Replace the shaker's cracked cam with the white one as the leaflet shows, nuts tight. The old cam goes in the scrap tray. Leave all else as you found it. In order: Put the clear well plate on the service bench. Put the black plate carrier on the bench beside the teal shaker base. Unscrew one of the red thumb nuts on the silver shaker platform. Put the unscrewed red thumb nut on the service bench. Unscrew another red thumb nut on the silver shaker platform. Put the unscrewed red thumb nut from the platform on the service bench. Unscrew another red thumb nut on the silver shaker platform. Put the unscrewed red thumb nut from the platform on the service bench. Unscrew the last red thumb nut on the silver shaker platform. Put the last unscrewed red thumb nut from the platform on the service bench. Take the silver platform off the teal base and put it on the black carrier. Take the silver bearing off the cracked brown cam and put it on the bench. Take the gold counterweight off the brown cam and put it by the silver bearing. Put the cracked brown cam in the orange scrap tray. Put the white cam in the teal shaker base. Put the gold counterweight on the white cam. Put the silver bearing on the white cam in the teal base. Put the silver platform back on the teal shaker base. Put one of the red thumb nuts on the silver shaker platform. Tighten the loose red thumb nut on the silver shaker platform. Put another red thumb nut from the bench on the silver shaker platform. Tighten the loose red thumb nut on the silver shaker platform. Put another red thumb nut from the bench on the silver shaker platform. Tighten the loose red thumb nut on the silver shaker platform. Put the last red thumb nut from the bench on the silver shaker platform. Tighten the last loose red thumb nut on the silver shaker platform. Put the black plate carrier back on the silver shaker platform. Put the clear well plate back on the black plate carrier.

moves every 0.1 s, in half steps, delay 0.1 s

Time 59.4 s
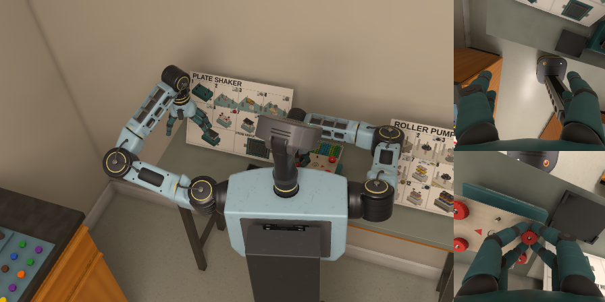C548 R515877568500600500400500506002t519491631i519509631m481509631r481492631e584824533 L427819564499600500599501488111t519566631i519434631m481434631r481566631e383800512

R501500497500494500500t500502500i500497500m500497500r500502499
R501500497500480500500t500512493i500482489m500481489r500520488
R501500497500462500500t500526483i500463472m500463472r500538471
R504500498500426500500t500534473i500455454m500454454r500546453
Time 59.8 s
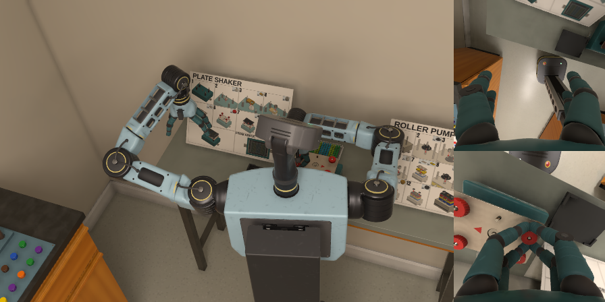C548 R515878568500600500400500499000t519495630i519506630m481506631r481495631e584824533 L427819564499600500599501488111t519566631i519434631m481434631r481566631e383800512

R504498498500392500500t499531477i500457459m500457459r500544458
R504498498500366500500t499530477
R503496496500358500500t499532473i500455452m500456453r500544452
R501498497500354500500t499534471i500454448m500455449r500545448
